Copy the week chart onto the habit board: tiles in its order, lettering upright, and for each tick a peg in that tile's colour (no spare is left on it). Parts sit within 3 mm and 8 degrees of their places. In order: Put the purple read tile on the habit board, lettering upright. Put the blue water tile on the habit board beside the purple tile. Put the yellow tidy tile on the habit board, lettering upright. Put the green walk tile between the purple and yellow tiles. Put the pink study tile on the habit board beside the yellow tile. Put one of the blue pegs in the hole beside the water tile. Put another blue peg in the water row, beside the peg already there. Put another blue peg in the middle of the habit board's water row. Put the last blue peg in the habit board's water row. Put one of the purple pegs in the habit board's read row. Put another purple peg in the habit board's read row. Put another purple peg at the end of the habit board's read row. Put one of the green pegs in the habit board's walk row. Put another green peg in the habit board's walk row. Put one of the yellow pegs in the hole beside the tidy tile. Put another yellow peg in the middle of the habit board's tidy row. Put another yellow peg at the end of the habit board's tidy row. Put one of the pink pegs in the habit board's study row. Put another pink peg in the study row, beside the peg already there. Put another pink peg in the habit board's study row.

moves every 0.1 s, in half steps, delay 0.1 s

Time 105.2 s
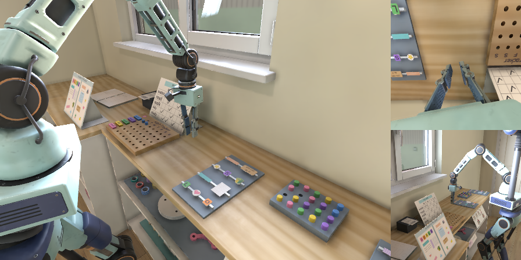C529 R497607440504600499423503564025e451472400

R583498425501524498500
R580500426501524498500
R580500426501522498500
R583500425499522497500
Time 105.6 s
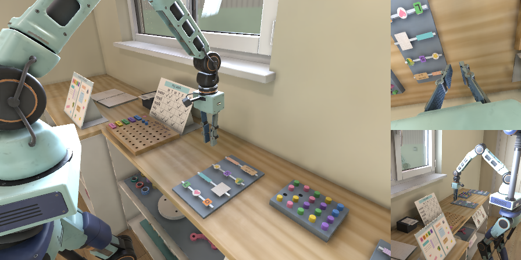C529 R515607423505600500436503577025e460473393

R583500423499524497500
R580500426502524496500
R581498424502524496500e540516474
R581500424501524498500e539520475
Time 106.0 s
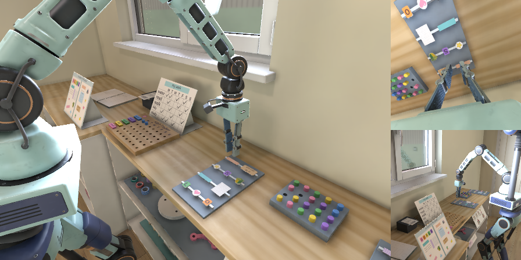C529 R533607406506600499451504587025e470476387

R582500426501522498500e541524470
R583500425502524496500e542528468
R581500424502524496500
R580500426502522496500
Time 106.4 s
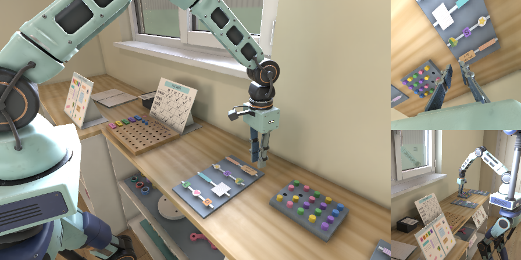C529 R551606389507600499468503595025e479482380

R583500425502524496500
R582500422503524497500
R580500426503522497500
R581498424502524496500
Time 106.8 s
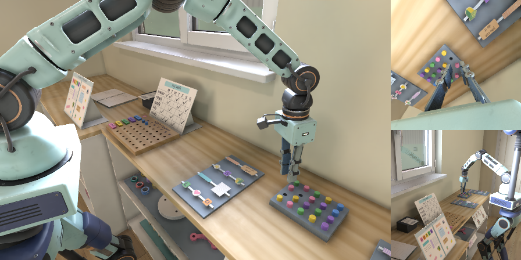C529 R569606372508600499485502599025e489492370

R583500425502524496500
R578502429502522496500
R562514442502520496500
R543524460502518496500
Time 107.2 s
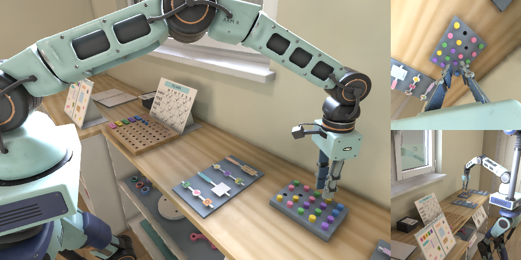C529 R586607356509600499503501600025e498508360

R521526481501512498500
R509520495
R502510501
R500502500501500498500
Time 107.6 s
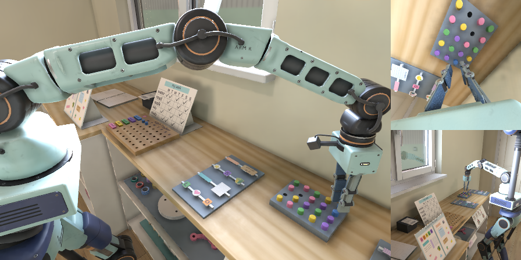C529 R590612353510600498510501600025e500514358

hold
hold
hold
R500514500
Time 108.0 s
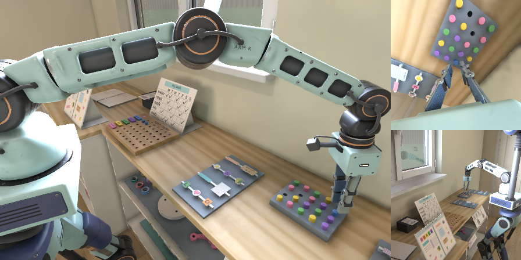C529 R590612352510599499510500599025e500513358

R500526500
R500528500
R500520500
R500520500
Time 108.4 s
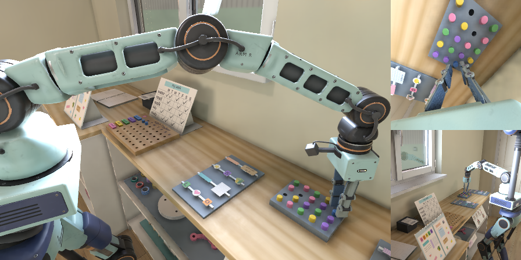C529 R590616352510599499510500600025e500517358

R502518501
R500510500
hold
R500500500
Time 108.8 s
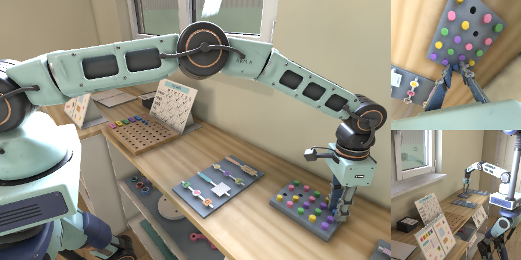C529 R590619352510599499510500600025e501518358

hold
R500500500500500500484
hold
hold
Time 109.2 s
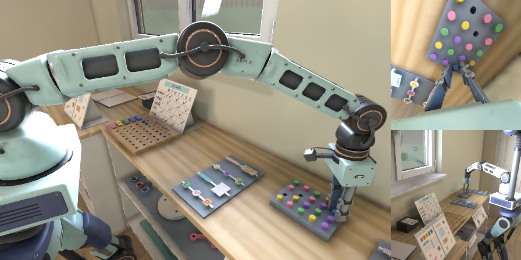C529 R590619352510599499510500600018e501518358

hold
hold
hold
R500496500
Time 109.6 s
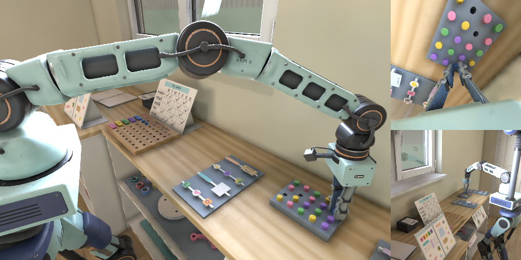C529 R590619353510599499510500600015e501518358

R500486500
R500472500
R500460500
R500460500
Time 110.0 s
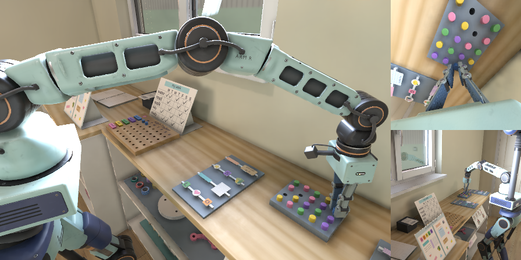C529 R590615353511599499510500600015e500514358

R500468500
R499480502
hold
R500498500
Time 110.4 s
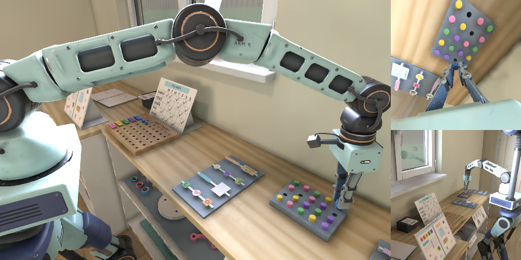C529 R590609353510599499510500600015e499511358

hold
hold
R486496512500496500500
R470494529500490500500
R448490550499484502500e472440545
